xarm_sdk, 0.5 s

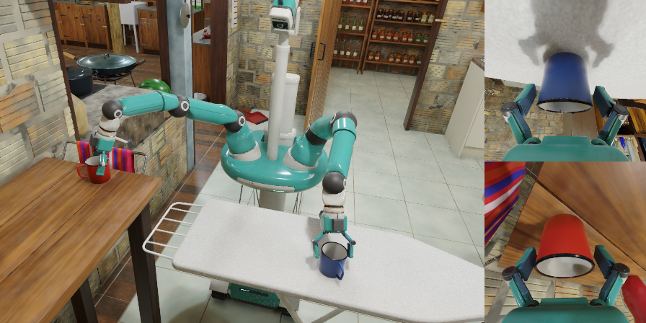R 613 -572 1029, 24 -27 -93, 74 67 0, 96. L 718 307 931, 48 15 -87, -31 95 -1, 96. Camera 1598 198 1737, -85 -19 -50, -24 97 5
right.set_servo_cartesian([613.2, -571.8, 1029.2, -179.9, 21.1, 132.1])
right.set_gripper_position(850)
left.set_servo_cartesian([718.1, 307.1, 931.4, -179.7, 30.0, -162.0])
left.set_gripper_position(850)

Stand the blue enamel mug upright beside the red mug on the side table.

right.set_servo_cartesian([612.6, -571.9, 1029.3, -180.0, 21.2, 132.1])
left.set_servo_cartesian([721.3, 308.3, 926.2, -179.7, 30.2, -162.1])
